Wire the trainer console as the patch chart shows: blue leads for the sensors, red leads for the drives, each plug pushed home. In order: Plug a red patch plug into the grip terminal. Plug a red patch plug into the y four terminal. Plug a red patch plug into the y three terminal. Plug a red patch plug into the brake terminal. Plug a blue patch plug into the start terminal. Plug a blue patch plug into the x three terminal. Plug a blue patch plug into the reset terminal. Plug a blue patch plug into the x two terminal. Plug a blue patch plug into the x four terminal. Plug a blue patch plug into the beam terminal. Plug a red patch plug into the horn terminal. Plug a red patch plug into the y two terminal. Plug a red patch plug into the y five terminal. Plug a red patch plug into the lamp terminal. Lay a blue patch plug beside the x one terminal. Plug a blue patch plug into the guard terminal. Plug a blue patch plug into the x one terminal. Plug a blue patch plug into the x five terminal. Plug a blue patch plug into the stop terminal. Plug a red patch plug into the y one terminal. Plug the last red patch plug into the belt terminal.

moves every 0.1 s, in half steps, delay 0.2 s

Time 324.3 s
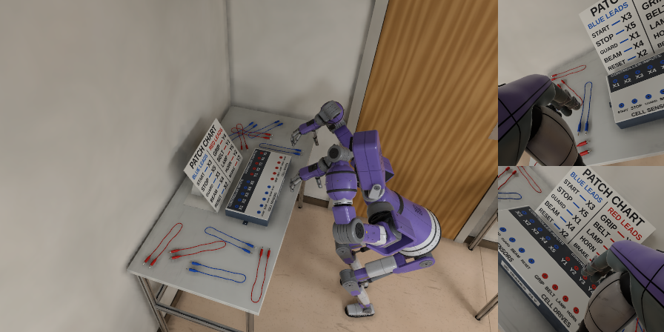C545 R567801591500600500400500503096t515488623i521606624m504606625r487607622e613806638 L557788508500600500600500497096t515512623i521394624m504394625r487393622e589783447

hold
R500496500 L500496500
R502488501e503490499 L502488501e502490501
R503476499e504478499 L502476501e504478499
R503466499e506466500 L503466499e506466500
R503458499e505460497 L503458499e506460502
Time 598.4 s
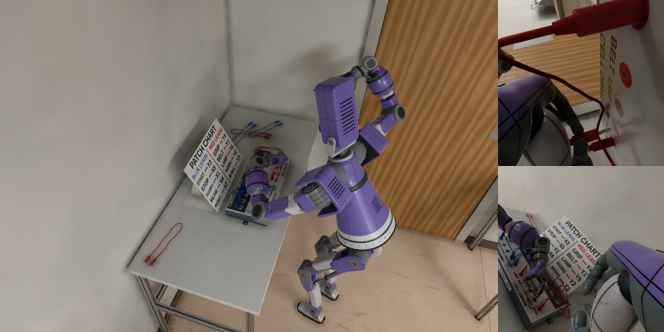C545 R608764636474596493407473474011t517528606i518565608m506544574r490540566e679779620 L539844615516540590401504516001t517466606i519445608m506455564r490457557e513831505

L501508498
L499506497
L497506497
L497504497
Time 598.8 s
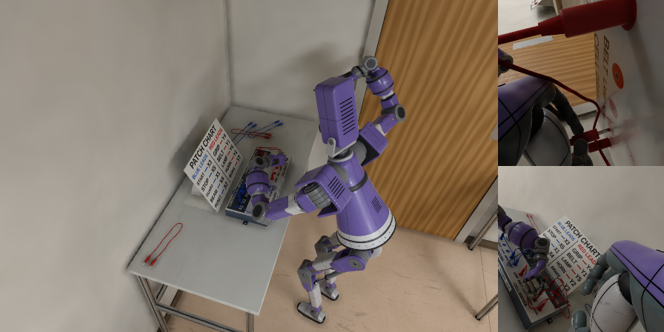C545 R608764637474596493407473474011t517528606i518565608m506544574r490540566e679779620 L539846615516540590401504516001t517466606i519445608m506455564r490457557e514831505

hold
L499502497t501497498r500500501
hold
hold
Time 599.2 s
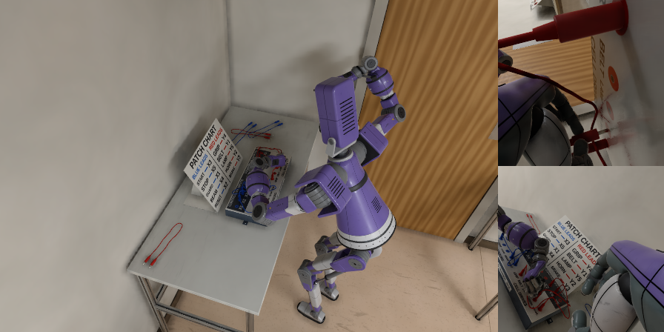C545 R608764637474596493407473474011t517528606i518565608m506544574r490540566e679779620 L539846614516540590401504516001t517466606i519445608m506455564r490457557e514832505

hold
Lt500496498
L500504500t501493497i502508496
L500510500498500499500i502508495m500500499r500500499
L501516498496500501500t501492497i502509495
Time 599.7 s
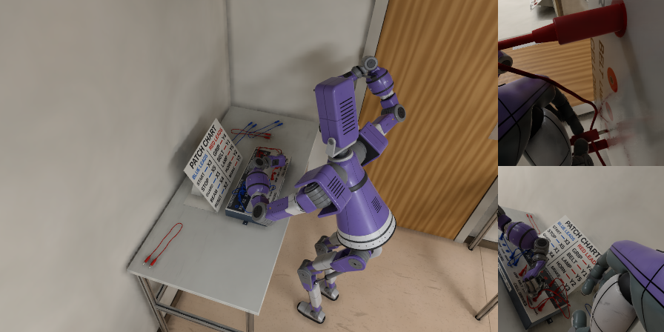C545 R608764637474596493407473474011t517528606i518565608m506544574r490540566e679779620 L539846614516540590401504516001t517466606i519445608m506455564r490457557e514832505

L501522498493500502500t501490496i501510494
L500524500491502501500t502489495i501512493
L498526499491502501500t503487493i501514491r500499499
L498526499t504485492i503515490
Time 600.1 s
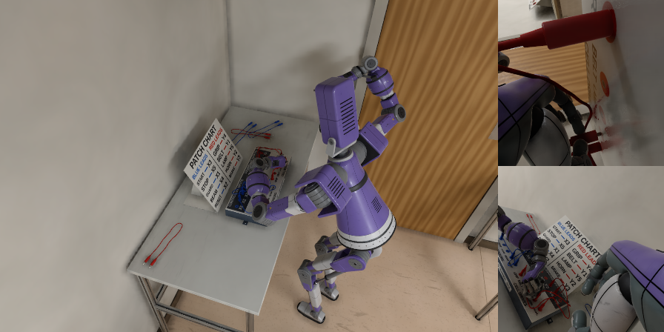C545 R608763636474596493407473474011t517528606i518565608m506544574r490540566e679779620 L539849614516543589401504515001t516466607i520444608m506455563r490457557e514832505

Lt505484491i504516488
L500514500t505483491i504517488
hold
hold
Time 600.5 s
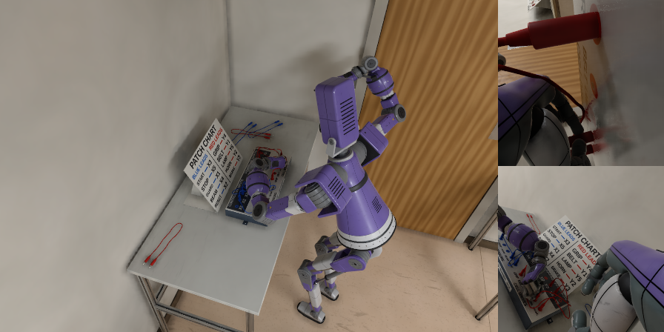C545 R608764636474596493407473474011t517528606i518565608m506544574r490540566e679779620 L539851614516545588401504516000t515465606i518444609m506455563r490456556e514831506

L499506497t503491496i502510494
L497496497t500500499i500501500
L495488490t500501500i500499500
L494478485t500502500i500498499
L496462486t500503501i500498499e482486485
L497446490t500503500i500497499m500500501e477480492
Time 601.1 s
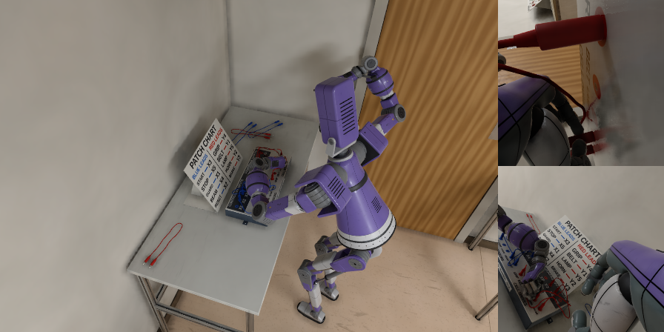C545 R608764637474596492407473474011t517528606i518565608m506544574r490540566e679779620 L538850613516546587401504516002t515466606i518443609m506455563r490456556e513831505

L501430498t501506500i499492500m500501505r500502504e477474501
L505422504t501503500m500502507r500501505e480472510
L514410515t502501501m500501507r500501505e479466525
L521408526m500500506r500501505e483462539
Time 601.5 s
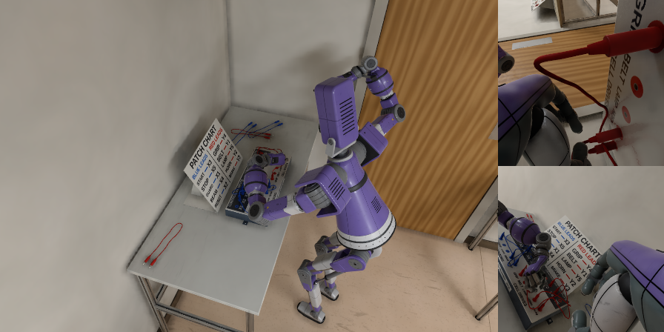C545 R607763636474596493407473474011t517528606i518565608m506544574r490540566e679779620 L538840611516546587401504516008t515470606i518439608m506456565r490457556e509828503

L530414537t501500500r500501505e489462551
L537424540500500500500i500501499r500501504e494462555
L538442524487492500500r500501502
L534454501474482502500m500500501r500501501
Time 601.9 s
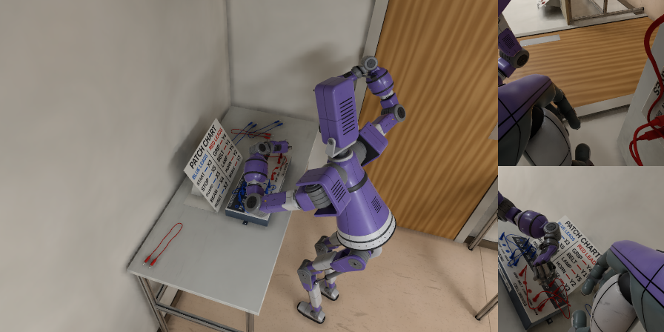C545 R607763636474596493407473474011t517528606i518565608m506544574r490540566e679779620 L541822616516546587401504516011t517471607i517434608m506457573r490459564e506820511

L532460486465476503500
L531462483463474502500
L529466484466478499500
L523472489473482499500
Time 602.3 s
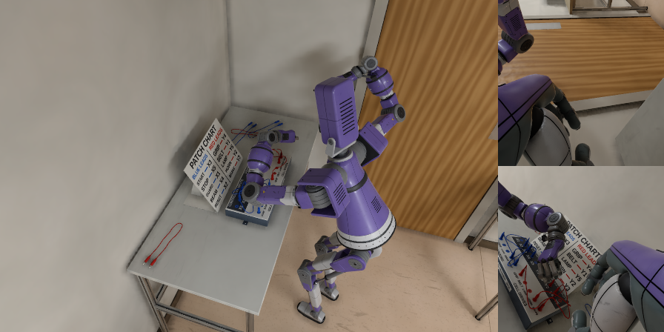C545 R607763636474596493407473474011t517528606i518565608m506544574r490540566e679779620 L548812618507559581400504505011t517471606i518435607m506457574r490460566e502810518

L511486493484490499500
hold
hold
L500500500
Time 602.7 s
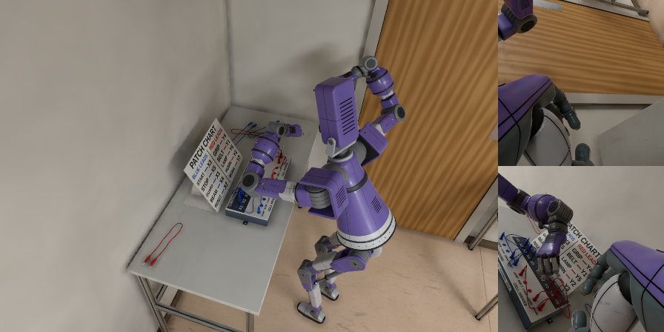C545 R608763637474596493407473474011t517528606i518565608m506544574r490540566e679779620 L553807615497573568400504492011t517471606i518435607m506457574r490460566e501801522

hold
hold
L502500501
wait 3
R477512494498496499500t500497500i499503500 L491492476496500499500
R451528488499492497500 L479482451492500497500
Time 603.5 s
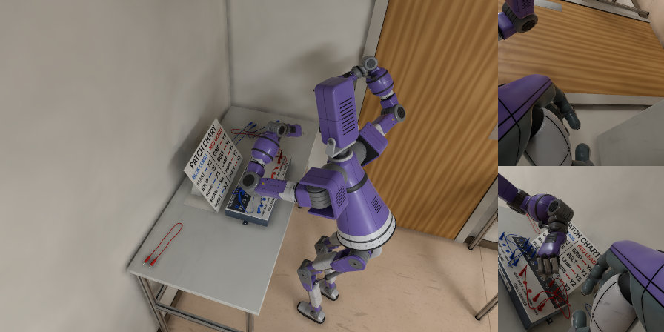C545 R607763636474596493407473474011t517528606i518565608m506544574r490540566e679779620 L553807615497573568400504492011t517471606i518435607m506457574r490460566e501801522

R420544481498484493500 L462472420484500497500
R402554477497478490500 L449464400477500494500
R388564475494472487500 L446460391471502492500
R382568475494468487500 L445458393467504491500e471460437
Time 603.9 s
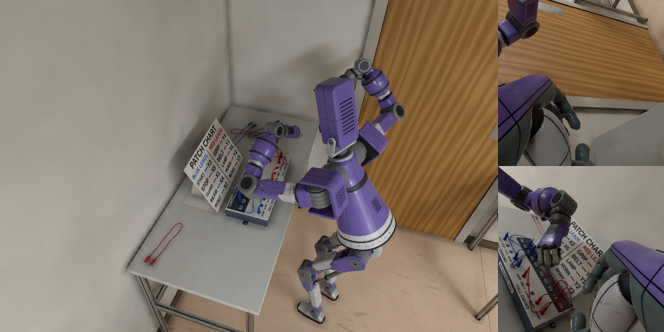C545 R599768634477597490408475469015t517526606i517568608m506544574r490540566e677778622 L549804606498577564400505492011t517471606i518435607m506457574r490460566e497799516

R382566475494464485500 L445462393461504491500
R386564476494462485500 L443462394459504490500
R384564474495460484500e372474554 L444460392459504490500
R386562474498460482500e363476542 L445458395461500489500
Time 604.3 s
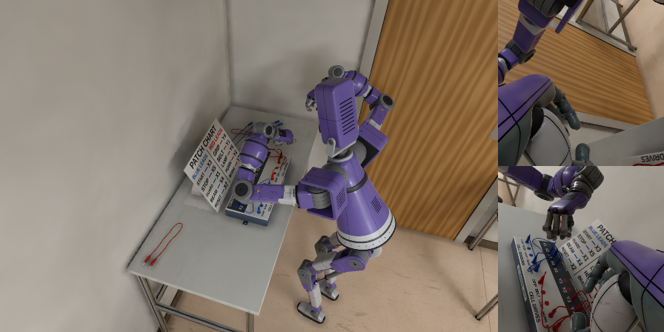C545 R576782629489598482415482450015t517525606i517568608m506544574r490540566e663772632 L538796583504589546401509492011t517471606i518435607m506457574r490460566e491792503

R383564471499460483500 L444456390462488487500
R386568470501464484500 L444460390465474486500
R390570469503466484500 L447460389471460486500e501474391
R395574473503468486500 L448460385475448485500e512474365
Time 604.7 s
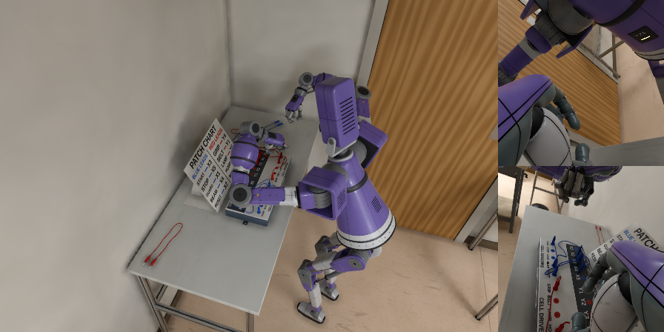C545 R553795624508597479431490428015t517525606i517568608m506544574r490540566e634767641 L527788560511597521402514487011t517471606i518435607m506457574r490460566e489786491

R412576479504474489500 L447462383486436487500e532476342
R431574485503480492500 L448464385495430490500e555476333
R455570491504486495500 L450462386501426492500e579470328
R473564493503492497500 L454466387502426494500e604462335
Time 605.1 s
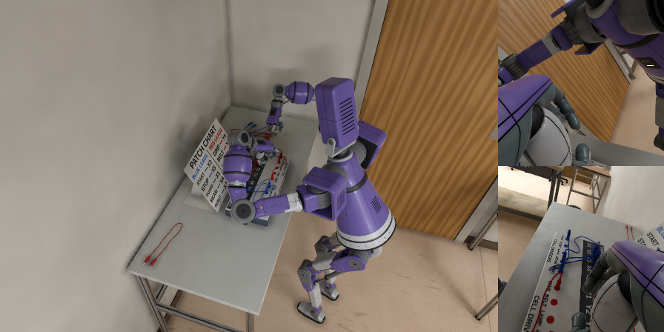C545 R533810618523596483448497415015t517525606i517568608m506544574r490540566e604770639 L516781537515598510414518452011t517471606i518435607m506457574r490460566e491781465

R489538496 L453466389503426497500e625450350
L451466390505428497500e635446377
R501502503500500500500 L447466389504432499500
L447466389504438499500
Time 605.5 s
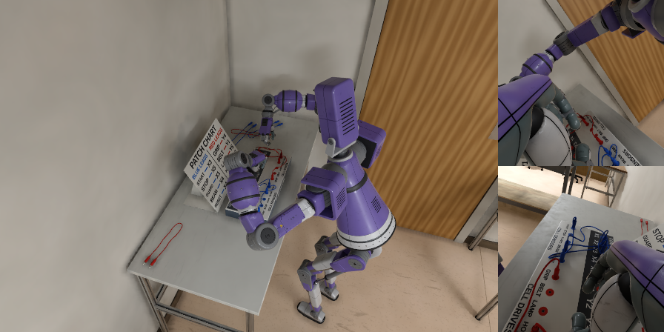C545 R526822616526596487454500411015t517525606i517568608m506544574r490540566e594775636 L505772511511597521456523413011t517471606i518435607m506457574r490460566e518770425

L455468402502452501500
L465472423502468501500
R500500500 L476480447500480500500
L484488465500488500500
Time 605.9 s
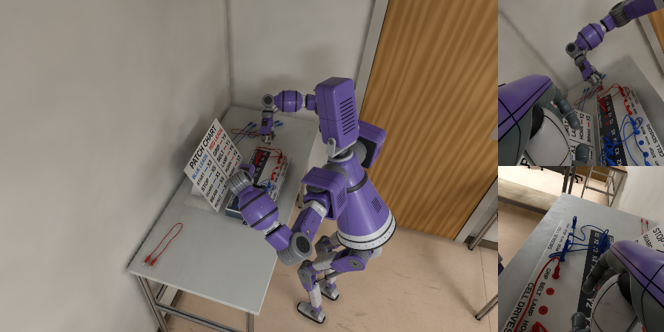C545 R526822617526595486454500411015t517525606i517568608m506544574r490540566e594775636 L496766492503596526491526404011t517471606i518435607m506457574r490460566e535765416

L492494480
hold
hold
hold
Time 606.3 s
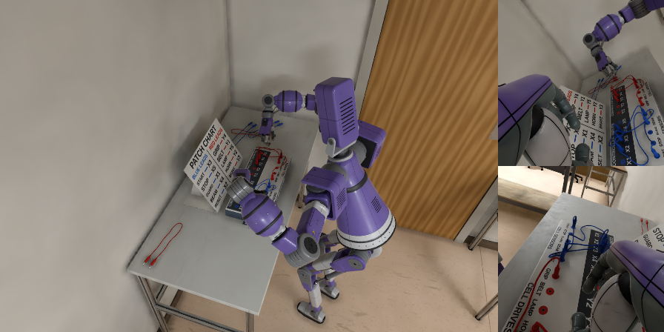C545 R526822617526595486454500411015t517525606i517568608m506544574r490540566e594775636 L492763484500596527501527404011t517471606i518435607m506457574r490460566e539764414

hold
hold
B507497500
B520493500
B536487500
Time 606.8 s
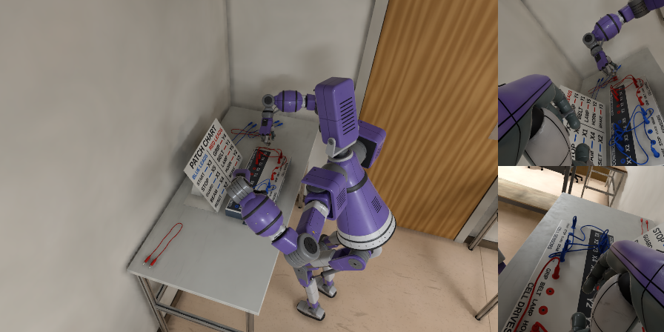C545 R526822617526595486454500411015t517525606i517568608m506544574r490540566e594775636 L492763484500596527500527404011t517471606i518435607m506457574r490460566e539764414

B548482499
B556479499
B557478499
B555479500
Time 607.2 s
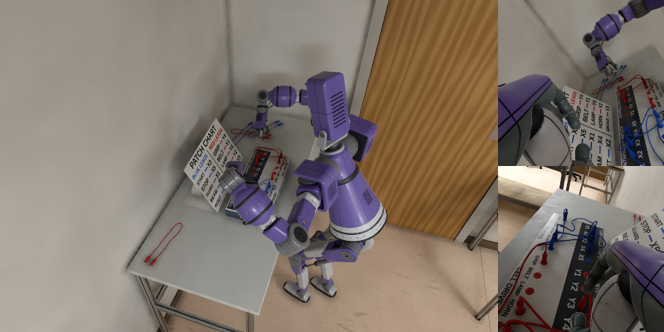C545 R518822630526596487454500411015t517525606i517568608m506544574r490540566e587775647 L483763498500596527500527404011t517471606i518435607m506457574r490460566e532764425

B547482500
B537486500
B524491499
L504500495500500500500
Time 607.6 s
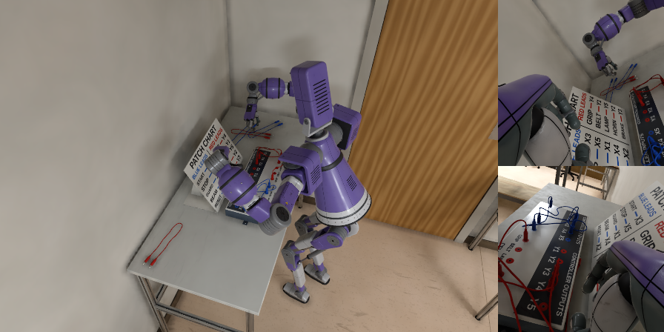C545 R505822650527595486454500411015t517525606i517568608m506544574r490540566e574775667 L471763518500596526500526404011t517471606i518435607m506457574r490460566e519764446

hold
hold
hold
hold
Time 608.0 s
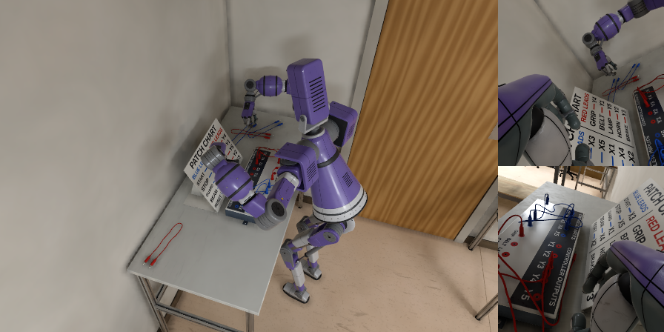C545 R503822654526595486454500411015t517525606i517568608m506544574r490540566e571775673 L469763521500596526500526404011t517471606i518435607m506457574r490460566e515764452

hold
hold
hold
hold
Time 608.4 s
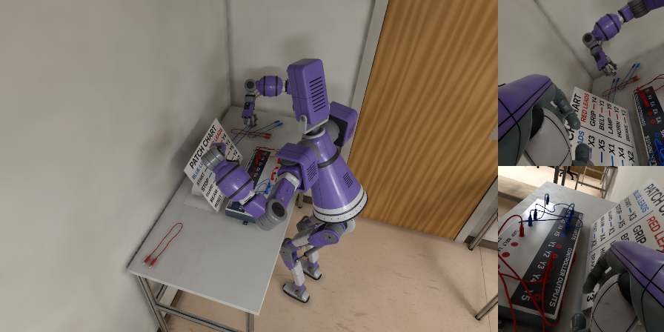C545 R503822654526595486454500411015t517525606i517568608m506544574r490540566e571775673 L469763521500596526500526404011t517471606i518435607m506457574r490460566e516764451

hold
R500516500
R503536499
R501560496
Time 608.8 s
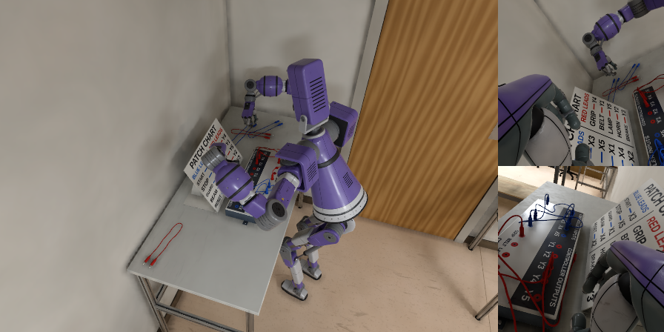C545 R503822654526595486454500411015t517525606i517568608m506544574r490540566e571775673 L469763521500596526500526404011t517471606i518435607m506457574r490460566e515764451

R501572498
R499572497
R498562499e493524496
R500544500
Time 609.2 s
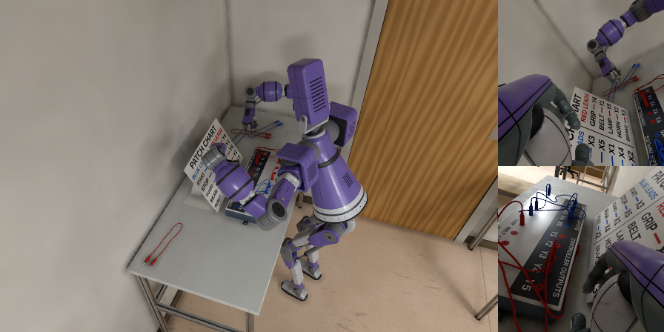C545 R504834653527595486454500411015t517525606i517568608m506544574r490540566e571780673 L469763521500596526500526404011t517471606i518435607m506457574r490460566e515764451

R499528502
R500514500
hold
R500500500
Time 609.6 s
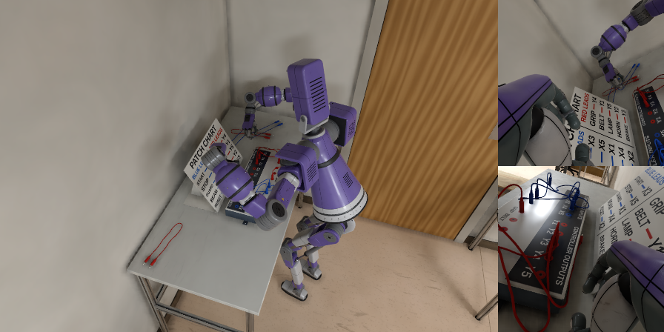C545 R504842653527595486454500411015t517525606i517568608m506544574r490540566e570784672 L469763521500596526500526404011t517471606i518435607m506457574r490460566e515764451

hold
R502498501501500503500t500503500i500497500
R507484492504498508500t500502499i500497499
R517470482508498515500t500508498i501493497m500500498r500500498
R531460466513498525500t500500499i500499500m500499500r500500501
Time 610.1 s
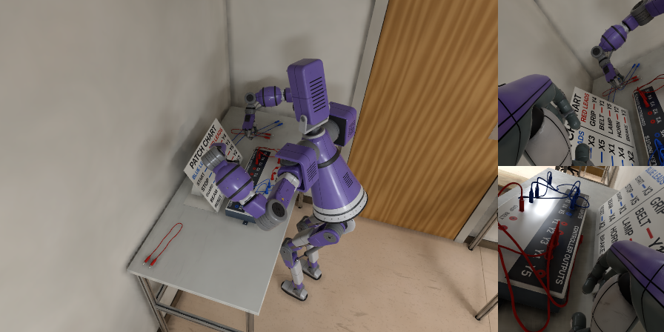C545 R504843653525596487454500411014t517527606i517567608m506544574r490540566e570785672 L469763521500596526500526404011t517471606i518435607m506457574r490460566e515764451

R544458452516496535500t501504499i501495499m500500499r500500499
R553466438518494540500t500498501i499502501m500500502r500500501e604474523
R560480429518494542500t500501500i500498499m500500501e607480515
R563500426518494542500t500498501i500503501
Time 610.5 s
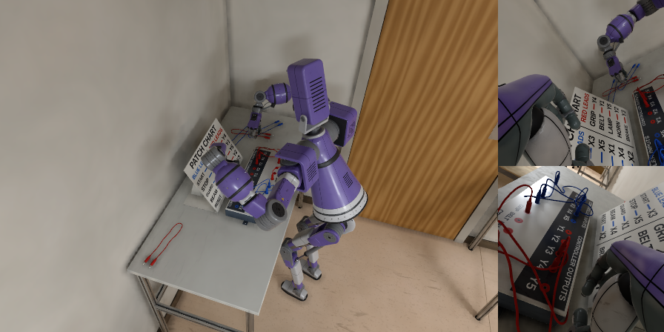C545 R509835646507600497456500410007t518531605i518562607m506543573r490540565e584781677 L469763521500596527500527404011t517471606i518435607m506457574r490460566e515764451

R559518431518494540500i500502501
R549528443515494537500
R536532455513496532500
R517536474507498522500
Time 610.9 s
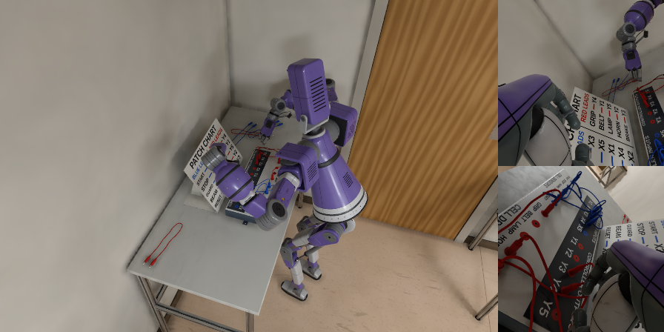C545 R520836632477597511460501408010t518529606i518565608m506543574r490540566e604779679 L469763521500596526500526404011t517471606i518435607m506457574r490460566e516764451

R501538490504498512500
R492540499
R489538502
R488530504
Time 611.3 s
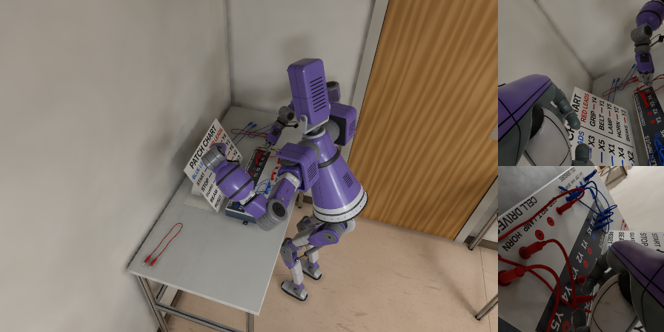C545 R523843628464592515461500408010t518529606i518565608m506543574r490540566e611782678 L469763521500596526500526404011t517471606i518435607m506457574r490460566e516764451

R490522503
R495516503e491500501
R497510501
hold
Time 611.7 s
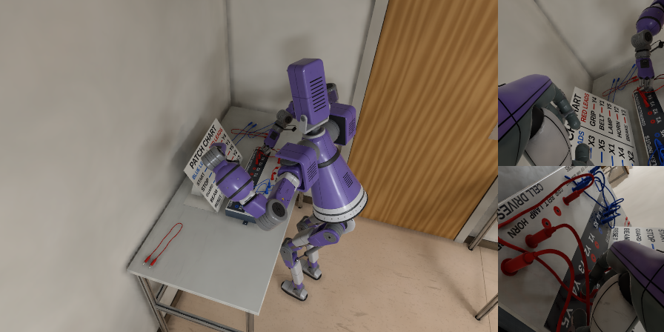C545 R521849629464592515461500408010t518529606i518565608m506543574r490540566e608785678 L469763521500596526500526404011t517471606i518435607m506457574r490460566e516764451

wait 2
Rt500505500i500495500
hold
Ri500495500
Ri501495500
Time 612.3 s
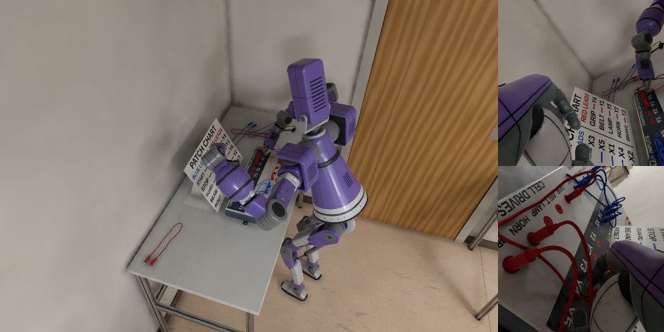C545 R520849629464592515461500408009t518530606i518564608m506543574r490540566e608785678 L469763521500596526500526404011t517471606i518435607m506457574r490460566e516764451

Ri501495500
Rt500501500i501495500
Rt500503500i500495500
Rt500503500i500495500
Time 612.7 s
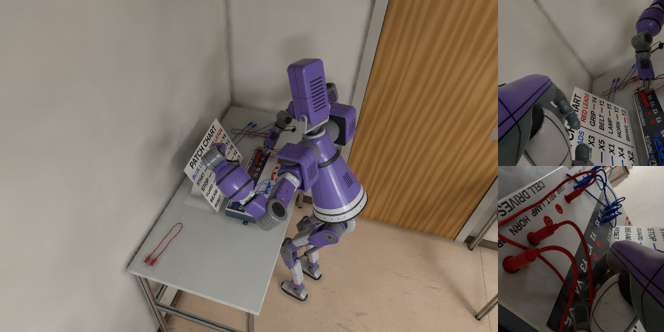C545 R520849629464592515461500408001t518534606i519558608m506543574r490540566e608785678 L469763521500596526500526404011t517471606i518435607m506457574r490460566e516764451

Rt500503500
Rt500503500
Rt500503500
Rt500504500
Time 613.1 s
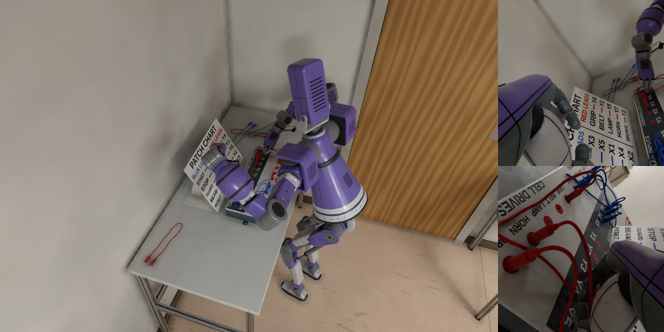C545 R520849629464592515461500408000t518537606i519552608m506543574r490540566e608785678 L469763521500596526500526404011t517471606i518435607m506457574r490460566e516764451

Rt500504500
Rt500501499i501497498
Rt500503497i501494496m500500498r500500498
R500496500t501507496i502492495m500500497r500500497
R500486500t501508495i502491494m500500497
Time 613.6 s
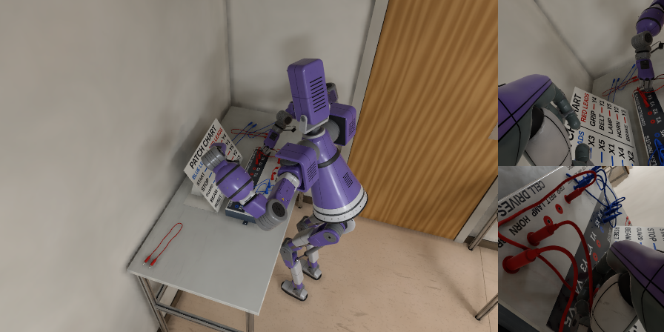C545 R520849629464592515461500408000t517540607i519552608m506543574r490540566e608785678 L469763521500596526500526404011t517471606i518435607m506457574r490460566e516764451

R500474500i501492495m500500497r500500497
R503462505500502500500m500500497r500500497
R505448516499502497500t502508496m500500497
R509442530497502495500m500500497r500500497
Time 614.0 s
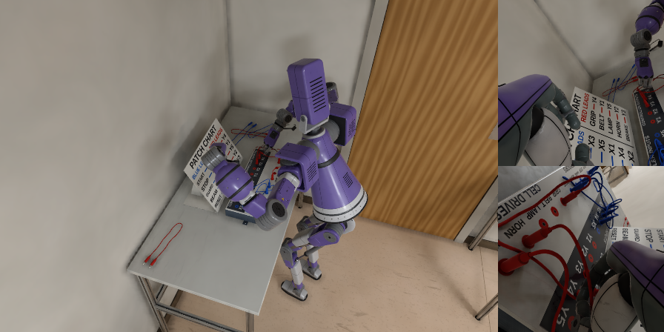C545 R520846629464592515461500408000t517540606i520550607m507543570r490540562e608784678 L469763521500596526500526404011t517471606i518435607m506457574r490460566e516764451

R510448539496502492500m500500497
R511460548495504490500m500500497r500501497
R515468556495508490500m500500497
R520478560496510488500m500501498
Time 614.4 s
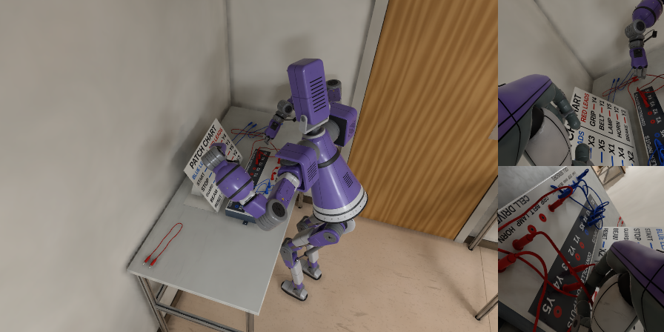C545 R522835635468594514460500409000t517540606i519550607m507543566r490540559e613780678 L469763521500596526500526404011t517471606i518435607m506457574r490460566e516764451

R524484561494510487500m500501498r500501499
R524488555494508487500m500501499
R523492550495508490500m500501499r499501499
R515496537498504493500r499501499
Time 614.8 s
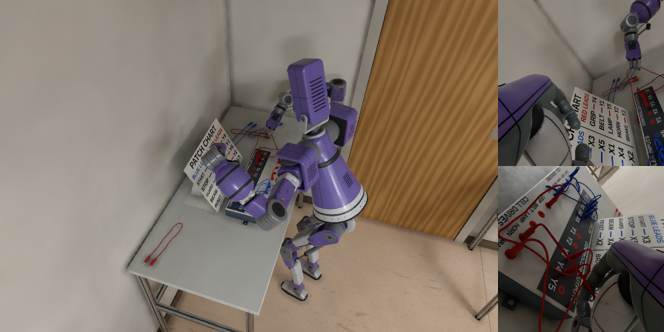C545 R527831647476596512454500411000t517540606i519550607m507544563r490542557e618778677 L469763521500596526500526404011t517471606i518435607m506457574r490460566e516764451

R507500517499502497500
hold
hold
hold
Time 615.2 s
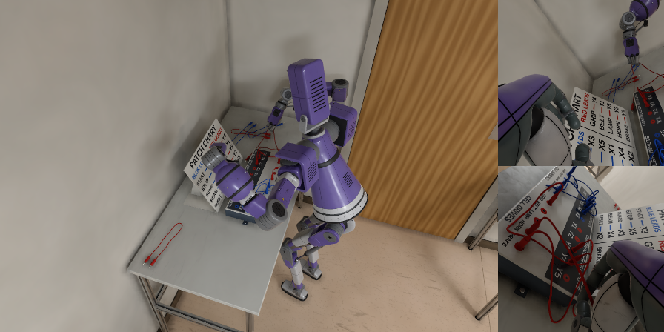C545 R530830653480597511451500413000t517540606i519550607m507545563r489543556e621778676 L469763521500596526500526404011t517471606i518435607m506457574r490460566e516764451

R504500512499502497500
R513498525497504495500
R520498541498508493500
R525498551497512495500
R533500558497514495500
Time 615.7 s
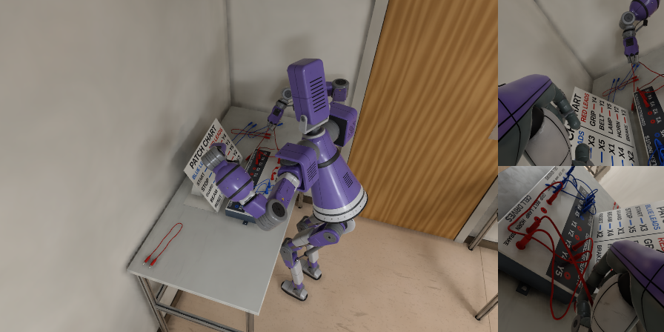C545 R531830655482598510450500413000t517540606i519550607m507545563r489543556e622778676 L469763521500596526500526404011t517471606i518435607m506457574r490460566e516764451

R540502562497514495500
R545506562497512495500
R549510561496514494500
R554514554496514494500
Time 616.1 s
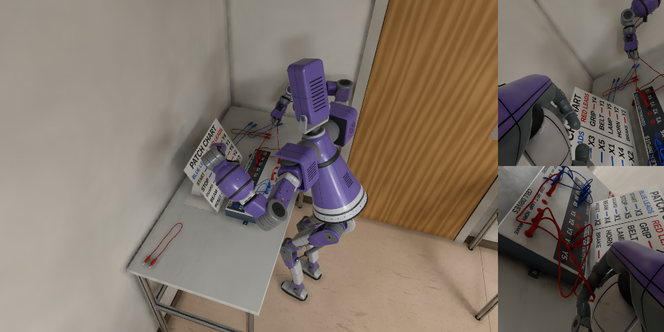C545 R537830666486599510443500418000t517540606i519550607m507545563r489543556e628777674 L469763521500596526500526404011t517471606i518435607m506457574r490460566e516764451

R559516550497514495500
R565522545497514497500
R566528541497512497500
R566536535496512494500
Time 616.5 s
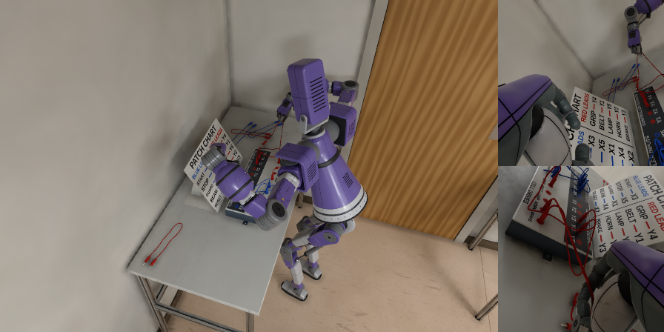C545 R548832677491599508435500424000t517540606i519550607m507545563r489543556e635777671 L469763521500596527500527404011t517471606i518435607m506457574r490460566e516764451

R562540527496514494500
R560548522496514494500
R554552520497514497500
R551560517497514497500
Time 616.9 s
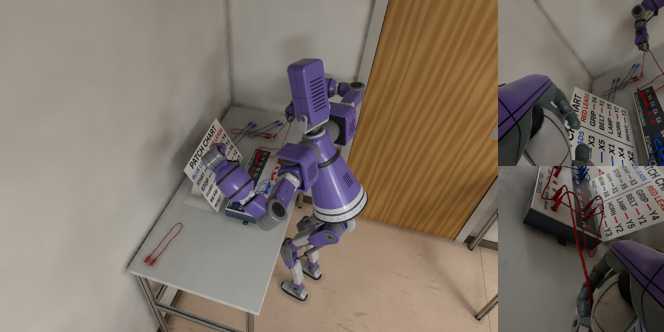C545 R562839685494600506428500430000t517540606i519550607m507545563r489543556e642777667 L469763521500596527500527404011t517471606i518435607m506457574r490460566e516764451

R544562513495512496500
R537566508495512496500
R532568506495514496500
R524562504497514497500
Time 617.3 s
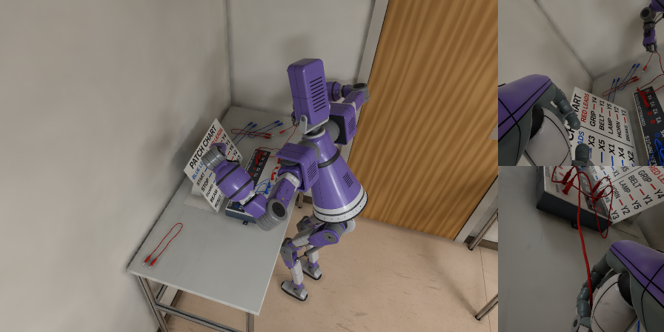C545 R572851688497600503422500437000t517540606i519550607m507545563r489543556e646777665 L469763521500596526500526404011t517471606i518435607m506457574r490460566e516764451

R516552503497512497500
R508534501t501500502i500501502m500500502r501499502
R502516501t498484509i497518508m500499506r501499505
R498504499500502500500t497472511i496530510m500497508r501498509
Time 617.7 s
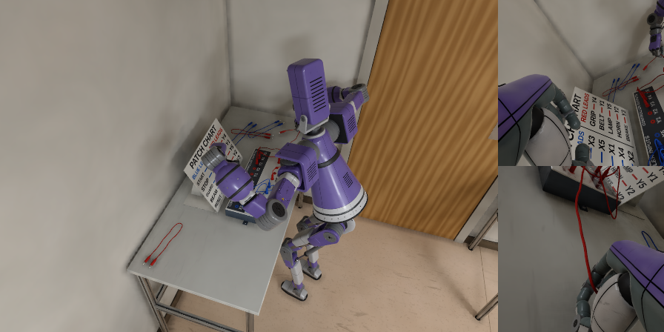C545 R578863689500600500417500445000t517540606i519550607m507545563r489543556e645778665 L469763521500596526500526404011t517471606i518435607m506457574r490460566e516764451

R497500497t497474507i496531507m500498508r500498508
R496496494500500500500m499500506
R494490494t499492500
R489480494m500501502r500500501
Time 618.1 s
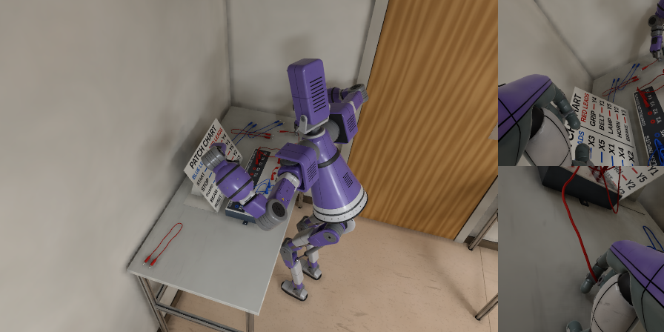C545 R578865689500600500416500446028t514516617i516578618m507543571r490541564e644779666 L469763521500596526500526404011t517471606i518435607m506457574r490460566e516764451

R489470494
R491454495t501499500e514496490
R494442498t502500500e520496486 Le497506501
R497440497e517494487
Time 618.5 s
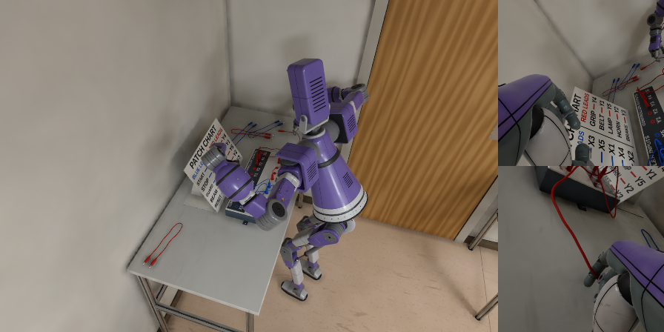C545 R576861687500600500416500446041t513509617i515585618m506544574r490540566e646778664 L469763521500596526500526404011t517471606i518435607m506457574r490460566e515764451

R498442499e514492490
R500468500e508496496
Re503500499
hold
